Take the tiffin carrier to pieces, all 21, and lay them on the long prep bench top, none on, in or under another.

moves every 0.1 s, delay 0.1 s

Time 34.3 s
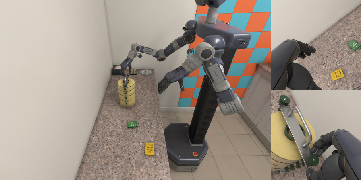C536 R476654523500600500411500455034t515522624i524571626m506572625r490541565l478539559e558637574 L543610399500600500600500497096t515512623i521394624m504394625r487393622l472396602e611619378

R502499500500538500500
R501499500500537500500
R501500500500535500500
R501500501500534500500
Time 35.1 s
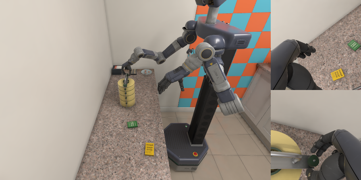C536 R477655522500600500418500557034t515522624i524571626m506572625r490541566l479539559e551634558 L543610399500600500600500497096t515512623i521394624m504394625r487393622l472396602e611619378

R501499502500528500500
R501499501500527500500
R501499501500526500500
R502499501500519500500
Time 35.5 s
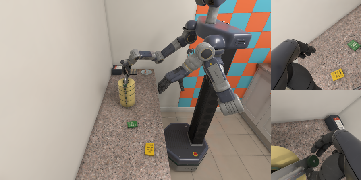C536 R476654522499600500449500586034t515522624i524571626m506572625r490541566l479539559e546629548 L543610399500600500600500497096t515512623i521394624m504394625r487393622l472396602e611619378

hold
hold
Ri500498500m500499500
Rt500504501i500494500m500495500
